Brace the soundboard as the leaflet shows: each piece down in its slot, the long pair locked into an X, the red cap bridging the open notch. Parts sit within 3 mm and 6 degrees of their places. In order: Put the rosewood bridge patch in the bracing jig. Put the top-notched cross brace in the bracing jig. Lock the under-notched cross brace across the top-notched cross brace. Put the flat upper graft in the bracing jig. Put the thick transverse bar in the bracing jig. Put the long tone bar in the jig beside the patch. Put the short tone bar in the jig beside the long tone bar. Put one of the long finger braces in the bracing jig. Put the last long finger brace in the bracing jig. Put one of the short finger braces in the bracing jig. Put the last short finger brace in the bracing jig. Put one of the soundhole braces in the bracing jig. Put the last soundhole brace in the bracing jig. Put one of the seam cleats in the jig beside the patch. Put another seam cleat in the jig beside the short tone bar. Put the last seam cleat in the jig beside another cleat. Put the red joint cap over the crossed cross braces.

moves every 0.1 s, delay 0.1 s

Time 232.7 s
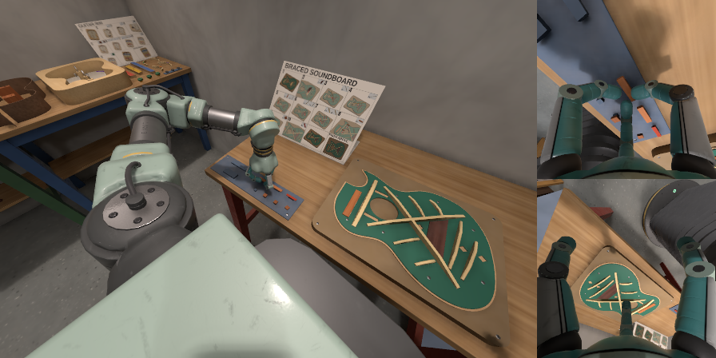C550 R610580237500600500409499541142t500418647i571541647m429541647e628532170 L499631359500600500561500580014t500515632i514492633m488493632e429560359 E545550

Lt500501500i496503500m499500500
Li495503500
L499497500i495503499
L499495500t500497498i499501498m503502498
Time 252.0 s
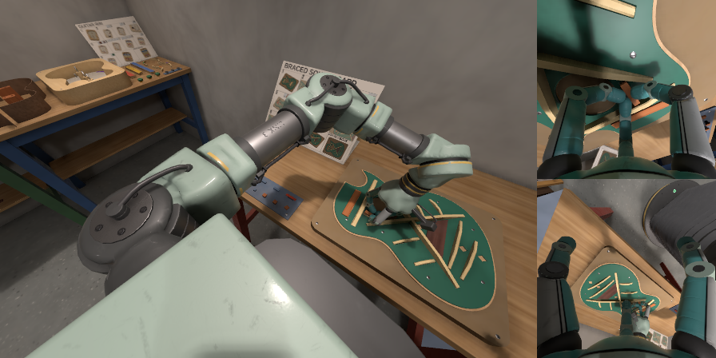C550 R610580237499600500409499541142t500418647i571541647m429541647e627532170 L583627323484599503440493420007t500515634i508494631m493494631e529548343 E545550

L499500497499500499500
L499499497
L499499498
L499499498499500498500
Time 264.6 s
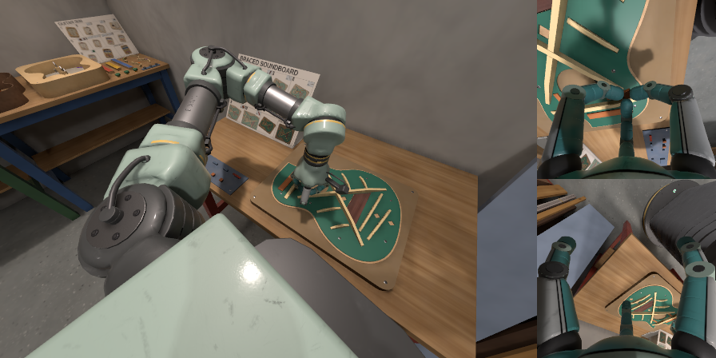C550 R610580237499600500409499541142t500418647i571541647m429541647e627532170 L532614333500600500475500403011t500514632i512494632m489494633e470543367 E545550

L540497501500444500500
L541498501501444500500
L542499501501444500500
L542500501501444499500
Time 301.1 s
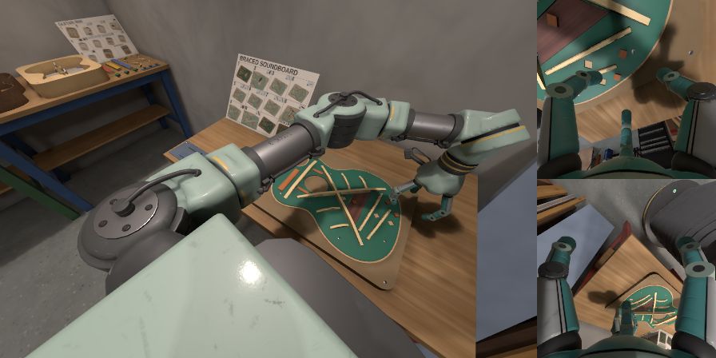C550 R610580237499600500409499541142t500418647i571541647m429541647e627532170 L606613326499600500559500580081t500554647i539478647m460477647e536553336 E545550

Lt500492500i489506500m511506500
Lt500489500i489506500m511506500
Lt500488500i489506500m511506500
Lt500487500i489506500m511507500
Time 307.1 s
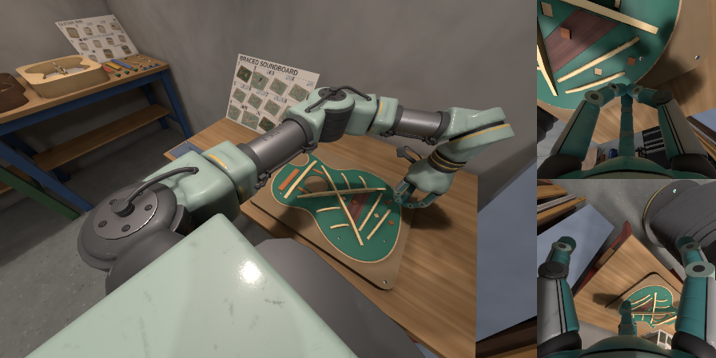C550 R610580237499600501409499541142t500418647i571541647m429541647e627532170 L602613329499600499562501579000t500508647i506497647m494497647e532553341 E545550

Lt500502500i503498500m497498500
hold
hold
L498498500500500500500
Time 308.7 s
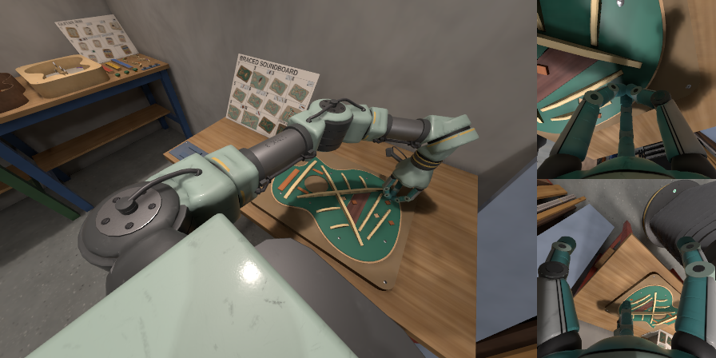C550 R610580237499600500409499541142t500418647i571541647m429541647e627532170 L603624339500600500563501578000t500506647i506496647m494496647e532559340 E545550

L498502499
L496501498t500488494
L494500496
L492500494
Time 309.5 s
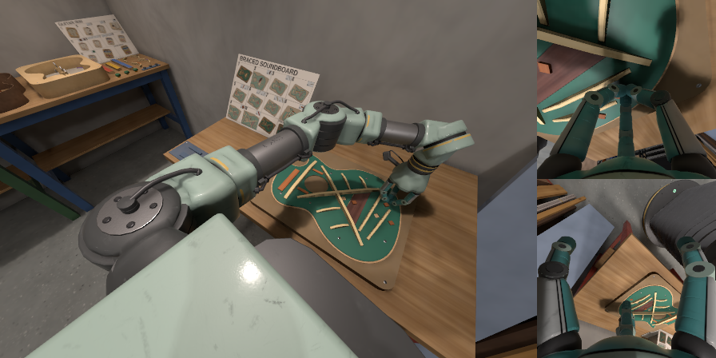C550 R610580237499600501409499541142t500418647i571541647m429541647e627532170 L601625336500600500563500578000t500506647i505496647m496496647e530561342 E545550

L490500492
L489499492
L489499492
L489499492
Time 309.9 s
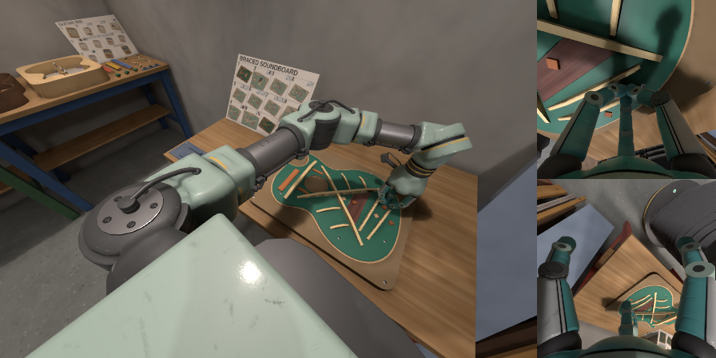C550 R610580237499600500409499541142t500418647i571541647m429541647e627532170 L598625334500600500563500578000t500506647i505496647m495496647e528561344 E545550

L490499492
L490499492
L490499492
L490499492
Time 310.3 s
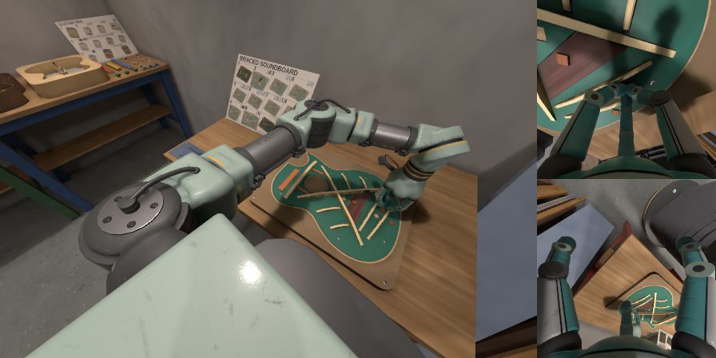C550 R610580237499600500409499541142t500418647i571541647m429541647e627532170 L595625331500600500563500578000t500506647i506497647m495497647e526561346 E545550

L490499492
L490499492
L490499493
L492499494
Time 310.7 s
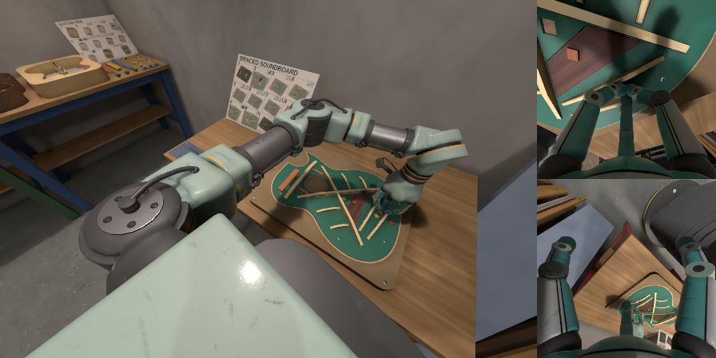C550 R610580237499600500409499541142t500418647i571541647m429541647e627532170 L593625328500600500563500578000t500506647i506497647m495497647e524562347 E545550

L493499496
L494499497
L495500497
L495499497
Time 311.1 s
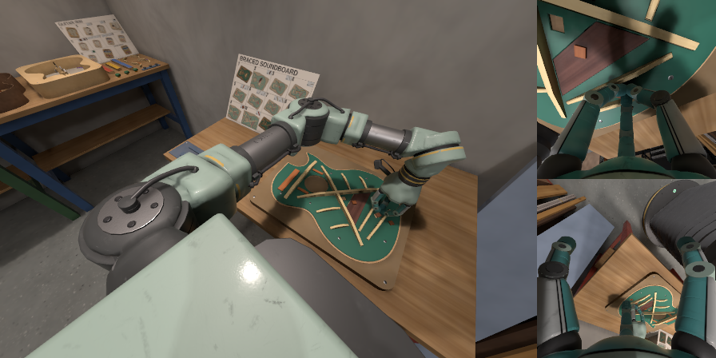C550 R610580237499600501409499541142t500418647i571541647m429541647e627532170 L591625327500600500563500578000t500506647i505497647m495497647e523562348 E545550

L495499497
L497498499
L499497501
L500495501
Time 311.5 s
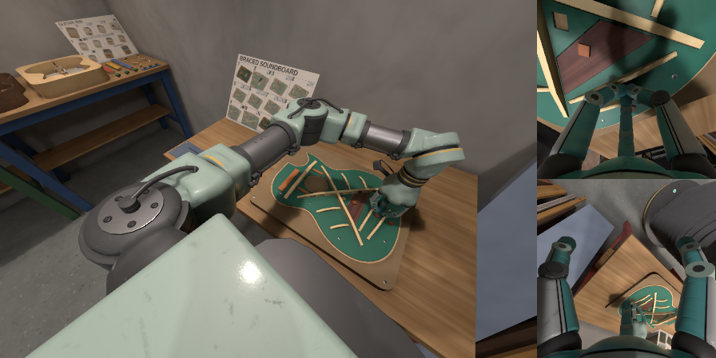C550 R610580237499600500409499541142t500418647i571541647m429541647e627532170 L590625326500600500563500578000t500506647i505496647m495496647e523562348 E545550

L500493500
L499487499
L499480498
L499473496
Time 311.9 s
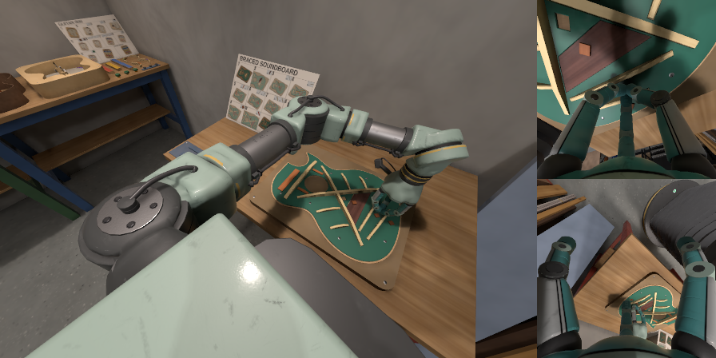C550 R610580237499600500409499541142t500418647i571541647m429541647e627532170 L590622326500600500563500578000t500506647i506497647m495497647e523561348 E545550

L500471494
L500478495
hold
hold
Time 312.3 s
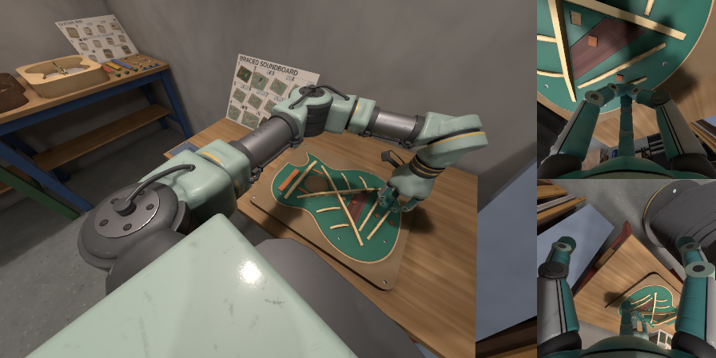C550 R610580237499600501409499541142t500418647i571541647m429541647e627532170 L591615325500600500563500578000t500506647i506497647m495497647e524555348 E545550

hold
hold
L495498501500510500500
L491498502500521500500t500492495i489506493m511507492
L486498505500534500500t500499498i497502497m502502497
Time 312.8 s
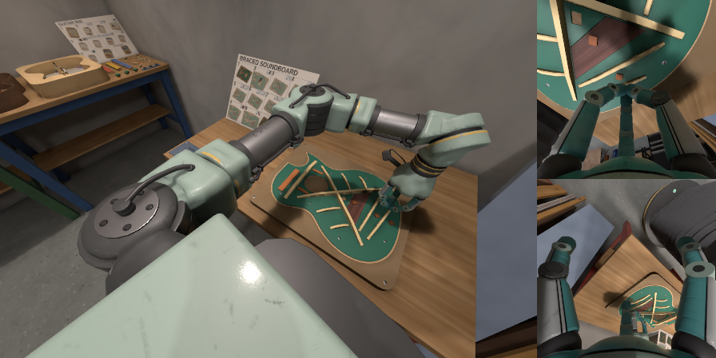C550 R610580237499600500409499541142t500418647i571541647m429541647e627532170 L591614325500600500565500576000t500506647i506497647m495497647e524554348 E545550

L483498506500543500500t500504499i503498499m497498499
L481498507500548500500t500504500i504498500m497498500
L481498507500550500500e485494510
L480498507500550500500
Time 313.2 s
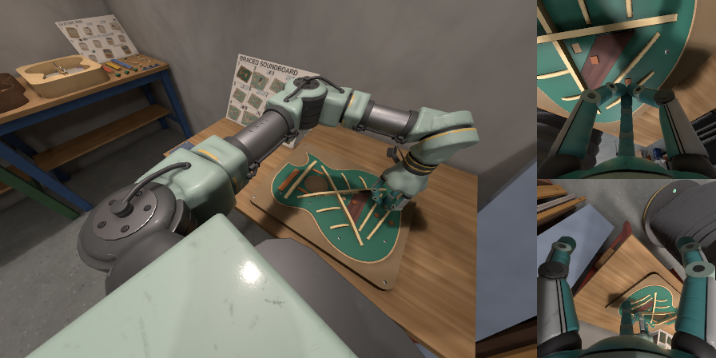C550 R610580237499600500409499541142t500418647i571541647m429541647e627532170 L586614326499600500591500541003t500510646i508495646m492495647e520551351 E545550

L480499507500551500500m499500500
L480499507499551500500
L481498507499550500500
L483498506500544500500
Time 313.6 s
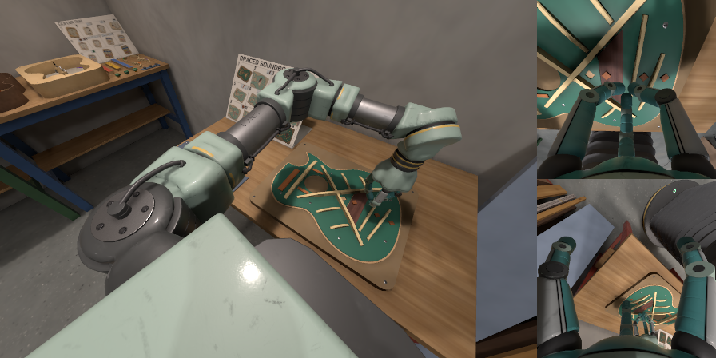C550 R610580237499600500409499541142t500418647i571541647m429541647e627532170 L580613329500600500599500484006t500511647i510495647m491495647e514548354 E545550

L486498506500536500500
L490498504500523500500
L495499502500512500500
hold
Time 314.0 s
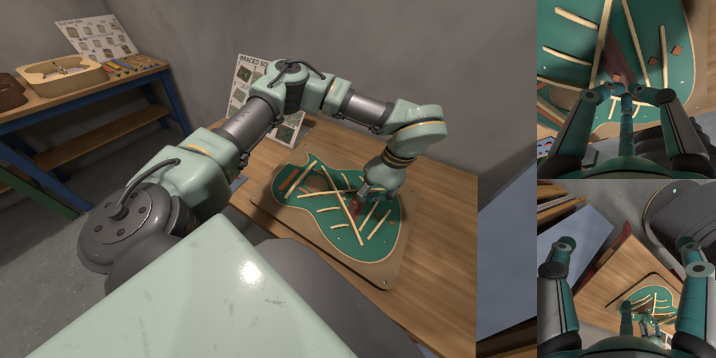C550 R610580237499600501409499541142t500418647i571541647m429541647e627532170 L575613331500600500582500443006t500511647i510495647m491495647e510546357 E545550

hold
hold
L500506500t500495500i496502500m504502500
L502513501m505503500
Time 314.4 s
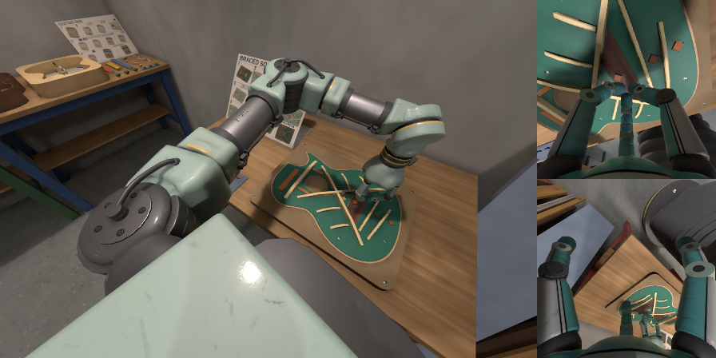C550 R610580237499600500409499541142t500418647i571541647m429541647e627532170 L575613331500600500580501440006t500511647i510495647m491495647e510545357 E545550

L503519501t500494500i495503500m505503500
L503520502t500497498i496502498m504502498
L502518501t500492496i491505495m509505494
L501515501t500488494i486508491m514508491
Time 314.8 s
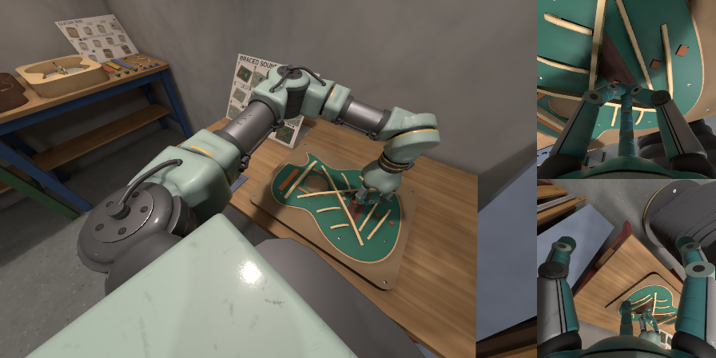C550 R610580237499600500409499541142t500418647i571541647m429541647e627532170 L576619331499600500580501440000t500507648i507496648m493496648e511549356 E545550

L500511500t500487493i484509490m516509490
L499508500
L499505500
L498503500
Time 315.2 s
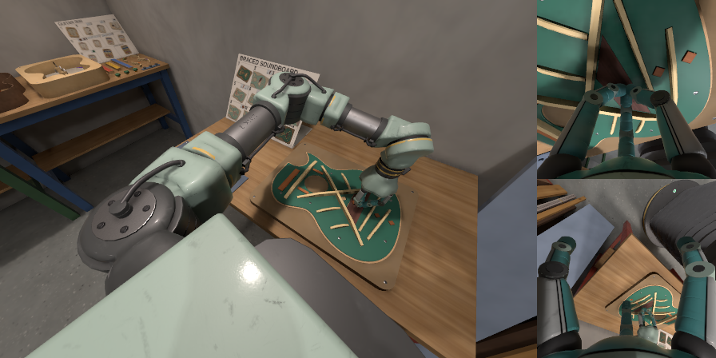C550 R610580237499600500409499541142t500418647i571541647m429541647e627532170 L577623331500600500580501440000t500506647i506496647m494496647e512552356 E545550

L497501502
L495500503
L493499504
L491499505
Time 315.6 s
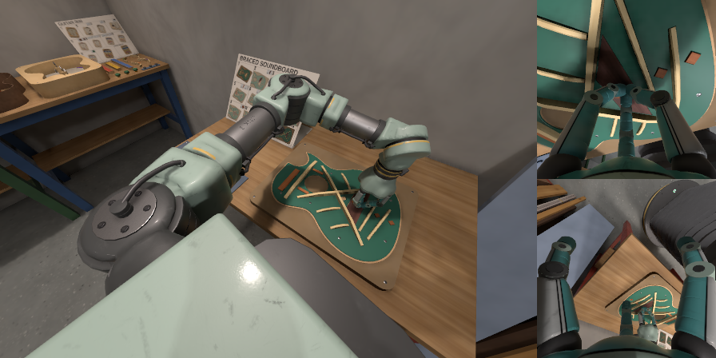C550 R610580237499600501409499541142t500418647i571541647m429541647e627532170 L576625332500600500580501440000t500506647i506496647m494496647e511552356 E545550

L490499506
L490499506
L490499505
L490499505m514510490
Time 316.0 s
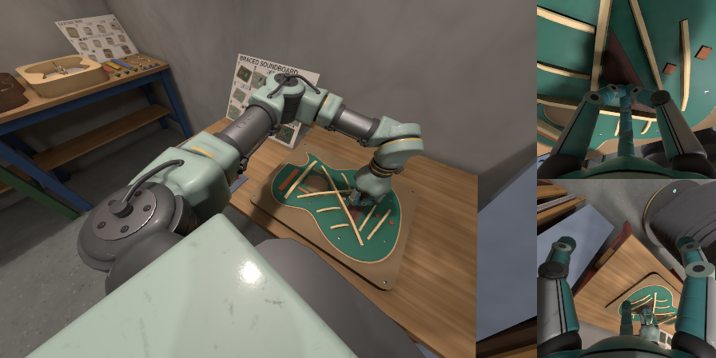C550 R610580237499600500409499541142t500418647i571541647m429541647e627532170 L574625334500600500580500440000t500506647i504496647m496496647e509552358 E545550

L490499506
L491499506
L492499505
L493499504
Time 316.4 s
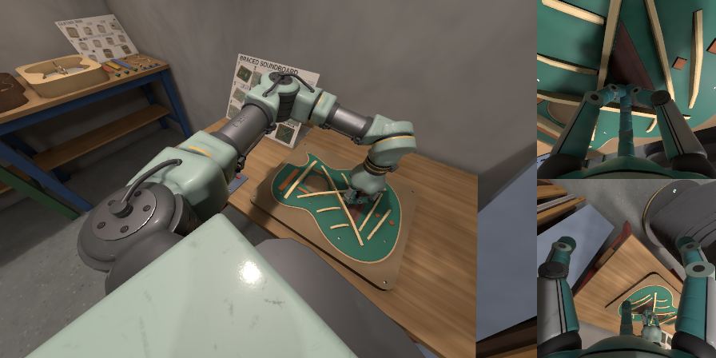C550 R610580237499600500409499541142t500418647i571541647m429541647e627532170 L571625335500600500580500440000t500506647i505496647m495496647e506552359 E545550

L494499504
L494498503
L494498503
L495499502
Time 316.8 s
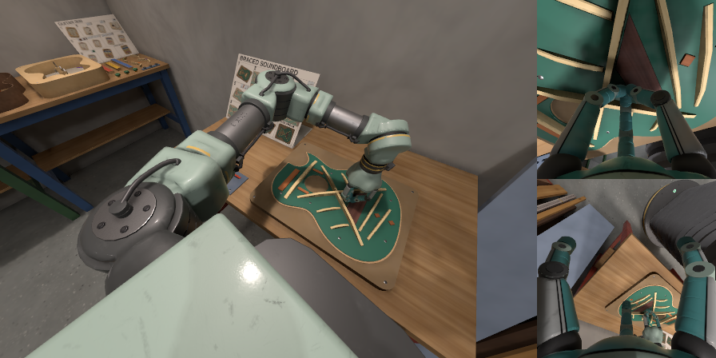C550 R610580237499600500409499541142t500418647i571541647m429541647e627532170 L569625337500600500580500440000t500506647i504496647m495496647e504552360 E545550

L497499501
L498498500t500487493
L498496499
L498493499
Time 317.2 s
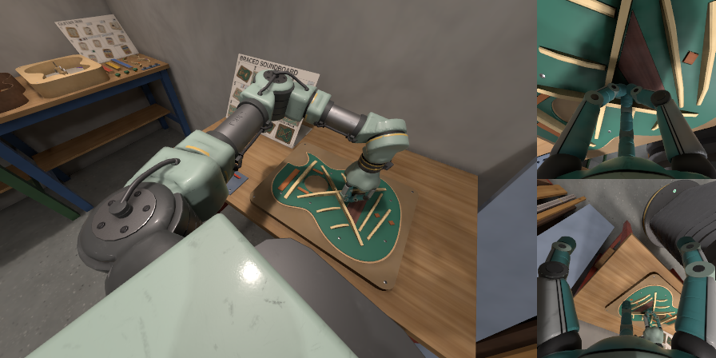C550 R610580237499600501409499541142t500418647i571541647m429541647e627532170 L569625337500600500580500440000t500507647i505497647m494497647e503552360 E545550

L498486499
L498480499
L496473499
L493472498
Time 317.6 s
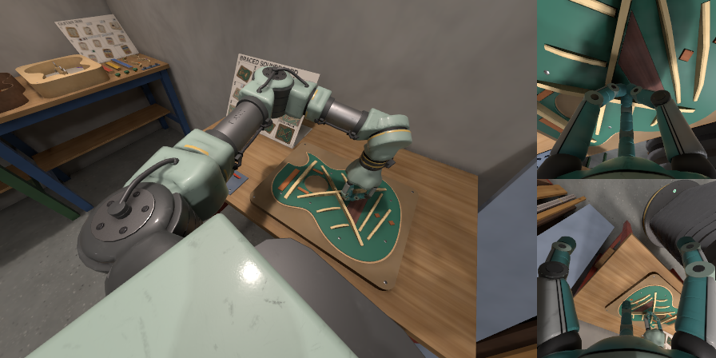C550 R610580237499600500409499541142t500418647i571541647m429541647e627532169 L568621337500600500580500440000t500506647i505497647m494497647e503550360 E545550

L494478498
hold
hold
hold
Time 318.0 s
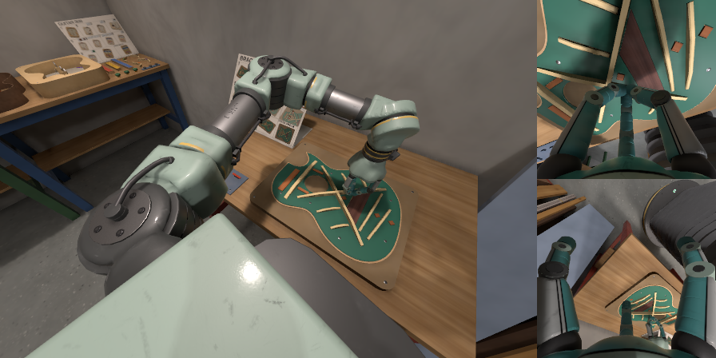C550 R610580237499600501409499541142t500418647i571541647m429541647e627532170 L567614336500600500580500440000t500506647i505497647m494497647e501545361 E545550

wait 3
Lt500491496i489507493m512507493
Lt500512505i507496503m493496503
Lt500540507i535480507m465480507
Lt500559504i549472505m448470504
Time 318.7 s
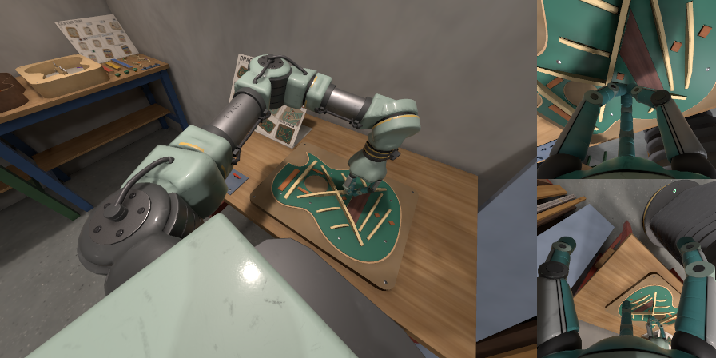C550 R610580237499600500409499541142t500418647i571541647m429541647e627532170 L567614336500600500580501440006t500512650i509495648m491495649e501545361 E545550

Lt500554497i551471498m449470498
Lt500534494i534480494m467481494
Lt500520494i522487493m480488493
hold
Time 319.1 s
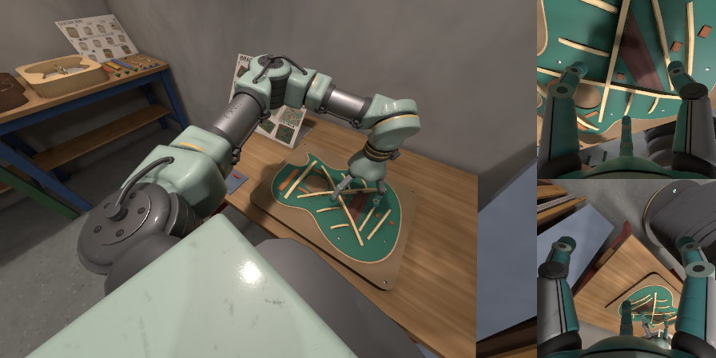C550 R610580237499600500409499541142t500418647i571541647m429541647e627532170 L567614336500600500580501440130t500574650i563464650m437464650e501545361 E545550

Lt500507498
hold
Lt500502499
L489498503500496500500t500490500i493504500m507504500
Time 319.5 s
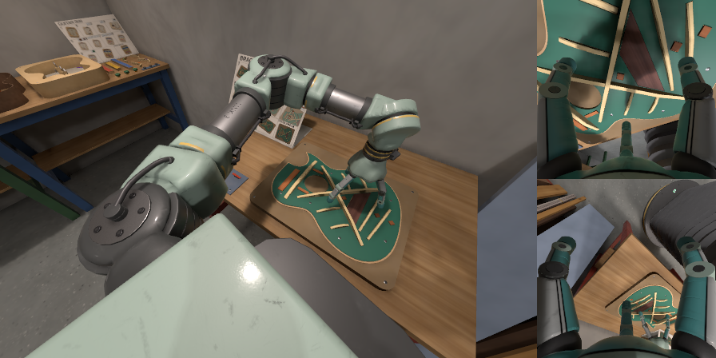C550 R610580237499600500409499541142t500418647i571541647m429541647e627532170 L567614336500600500580501440142t500584647i571459647m430459647e501545361 E545550

L471498507500488500500t500486500i490506500m510506500
L450497513500479500500i491505500m510506500
L432497518500470500500t500492499i491505499m509505499
L421497522500464500500t500494500i491505500m509505500
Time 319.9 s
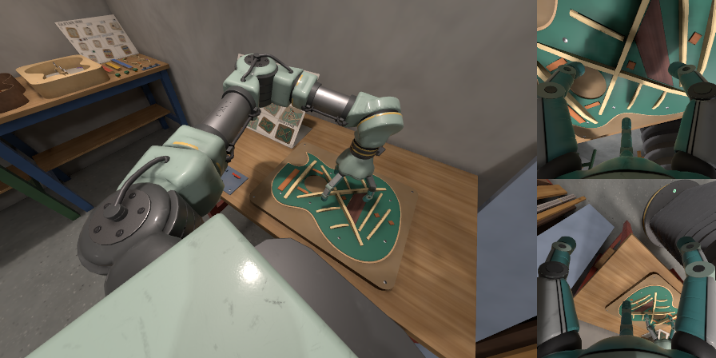C550 R610580237499600501409499541142t500418647i571541647m429541647e627532170 L557613339500600500588501453123t500570647i560465647m440466647e494545363 E545550

L416497523500461500500t500495500i491505500m510506500
L416498525500461500500t500494500i490506500m510506500
L418499526500461500500t500493500i490506500m510506500
L419500527500461500500t500492500i490506500m510506500
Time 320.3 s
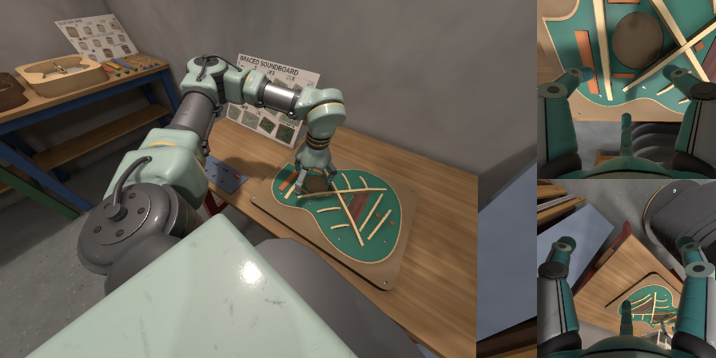C550 R610580237499600501409499541142t500418647i571541647m429541647e628532169 L530613347500600500600500495100t500562647i549472647m452472647e467547367 E545550

L419501526499461501500t500492500i490506499m510506497
L418500526499461501500t500492500i490506494m510506493
L418499526500461501500t500491500i490506490m510506489
L419498525500461501500t500491500i489506488m511506489
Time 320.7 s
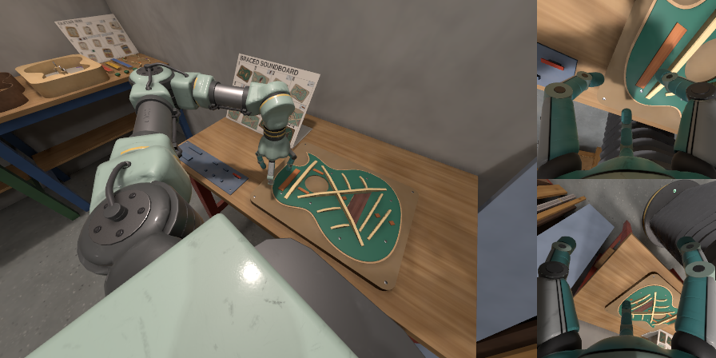C550 R610580237499600500409499541142t500418647i571541647m429541647e628532169 L504613357500600499592500540073t500552647i536480643m465480642e436550362 E545550

L420498524500461501500t500488494i490506491m510506492
L430505521500466501500t500488490i490505495m509505496
L446518515501475500500t500488487i491505498
L465525508501485501500t500489491i495503499m504502500
